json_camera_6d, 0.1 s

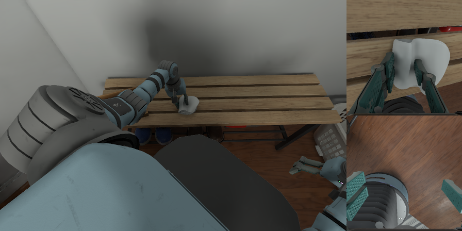R 449 217 551, 1 51 86, 72 59 -35, 120. L 43 -63 849, 28 49 83, 96 -12 -25, 33. Camera 1188, -1 -50 -86
{"right": {"position": [0.449, 0.217, 0.551], "rotation": [0.692, -0.626, 0.360, 0.722, 0.594, -0.354], "gripper": 0.120}, "left": {"position": [0.043, -0.063, 0.849], "rotation": [0.017, -0.864, 0.503, 0.961, -0.124, -0.246], "gripper": 0.033}}

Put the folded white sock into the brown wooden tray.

{"right": {"position": [0.449, 0.216, 0.551], "rotation": [0.692, -0.626, 0.360, 0.722, 0.595, -0.354], "gripper": 0.120}, "left": {"position": [0.048, -0.063, 0.851], "rotation": [0.017, -0.862, 0.506, 0.964, -0.120, -0.236], "gripper": 0.024}}
